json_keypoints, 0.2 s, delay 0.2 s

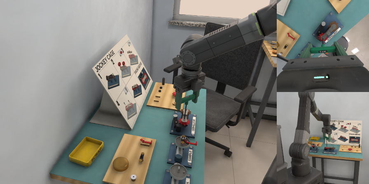R 499 91 137, -1 0 -100, -25 -97 0, 75. Base. Camera 152 750 635, 57 -63 -53, -74 -68 1
{"arm": {"points": [499.9, 91.4, 257.3, 511.0, 137.3, 137.2, 487.1, 45.4, 137.4]}, "base": [0.0, 0.0, 0.000]}

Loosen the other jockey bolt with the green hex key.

{"arm": {"points": [499.6, 90.8, 257.4, 537.1, 109.4, 137.2, 460.2, 72.8, 137.6]}, "base": [0.1, 0.0, 0.000]}
